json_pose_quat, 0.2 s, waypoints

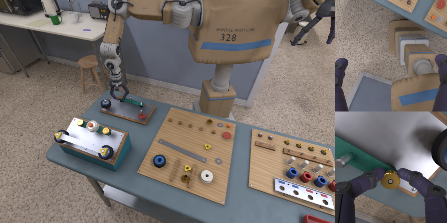R 58 -636 931, 3 -1 -100, 4 -100 1, 17, tips 0 -17 144, 0 17 146. L 283 200 1341, 0 0 -100, 0 -100 0, 126, tips 0 75 146, 0 -74 147. Base. Camera 915 -450 1653, -70 8 -71, 11 99 0
{"right": {"position": [0.058, -0.636, 0.931], "rotation": [0.005, 1.000, 0.021, 0.013], "gripper": 0.017, "thumb": [0.000, -0.017, 0.144], "index": [0.000, 0.017, 0.146]}, "left": {"position": [0.283, 0.200, 1.341], "rotation": [0.000, -1.000, -0.001, 0.001], "gripper": 0.126, "thumb": [0.000, 0.075, 0.146], "index": [0.000, -0.074, 0.147]}, "base": [0.000, 0.000, 0.000]}

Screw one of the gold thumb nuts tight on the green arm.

{"right": {"position": [0.057, -0.636, 0.931], "rotation": [0.004, 1.000, 0.021, 0.013], "gripper": 0.000, "thumb": [0.000, 0.003, 0.135], "index": [0.000, -0.018, 0.127]}, "left": {"position": [0.282, 0.200, 1.341]}}
